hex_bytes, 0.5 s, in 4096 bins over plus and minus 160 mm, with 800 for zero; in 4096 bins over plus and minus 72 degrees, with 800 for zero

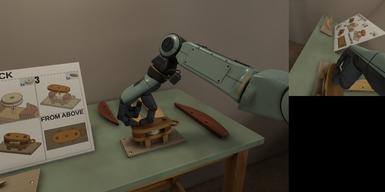R -41 306 535, 0 100 0, -100 0 4, 0, tips 22 41 129, 24 68 131, 8 52 90, -13 49 80. Base. Camera 378, -2 36 93, 100 6 0

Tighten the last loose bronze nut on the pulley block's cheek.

8017FA8047FF8008FDFF380D8157F18117E67EC80A8017D78008007DD800800800
